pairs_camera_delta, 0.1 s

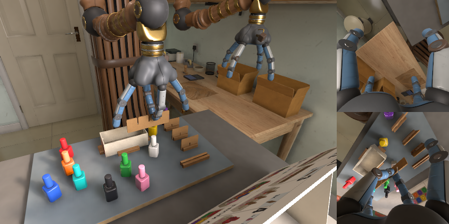R -45 6 582, -2 88 48, 47 43 -77, 0, tips 0 -8 179, 116 0 177, 0 10 179, -116 0 177. L 330 -181 807, -3 88 48, -79 28 -55, 195, tips 0 110 179, 110 0 179, 0 -110 179, -110 0 179. Camera 445, 2 -87 -49

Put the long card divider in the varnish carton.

R: position x=-24 y=-4 z=+8 rotation rx=+0.1 ry=-0.1 rz=+0.2 thumb thumb_x=+0 thumb_y=+8 thumb_z=-4 index index_x=+0 index_y=+0 index_z=+0 middle middle_x=+0 middle_y=-13 middle_z=-8 ring ring_x=+0 ring_y=+0 ring_z=+0 | L: position x=+0 y=+0 z=+0 rotation rx=+0.0 ry=+0.0 rz=-0.1
